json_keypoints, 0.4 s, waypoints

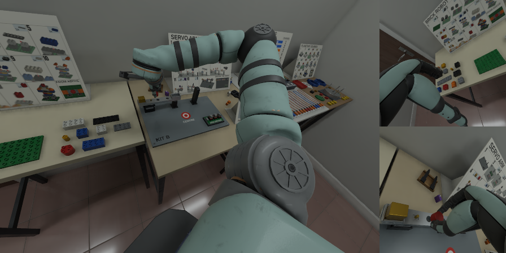R 541 -350 916, 2 -5 -100, 57 -82 5, 6, tips 13 26 104, 14 52 105, 5 38 53. L 493 253 1101, 0 0 -100, -100 0 0, 81, tips 13 10 103, 18 -89 104, 3 -90 105. Base. Head -49 41. Camera 175 -64 1261, 32 -57 -75, -73 -65 19
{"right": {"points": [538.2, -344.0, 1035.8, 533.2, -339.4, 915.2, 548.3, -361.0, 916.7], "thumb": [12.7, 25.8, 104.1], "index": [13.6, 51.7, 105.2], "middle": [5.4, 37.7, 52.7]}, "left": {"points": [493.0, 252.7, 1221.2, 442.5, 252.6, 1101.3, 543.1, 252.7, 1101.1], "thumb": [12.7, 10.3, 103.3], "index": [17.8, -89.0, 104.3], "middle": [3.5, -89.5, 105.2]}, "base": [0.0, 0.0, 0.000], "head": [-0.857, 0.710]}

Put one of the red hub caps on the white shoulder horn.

{"right": {"points": [554.2, -327.3, 1017.6, 551.7, -324.6, 897.2, 563.9, -340.4, 898.3], "thumb": [14.7, 35.8, 102.1], "index": [15.0, 41.2, 101.7], "middle": [5.4, 37.8, 52.7]}, "left": {"points": [492.2, 251.9, 1221.6, 441.8, 251.9, 1101.7, 542.4, 251.9, 1101.6]}, "base": [0.1, 0.9, 0.000]}
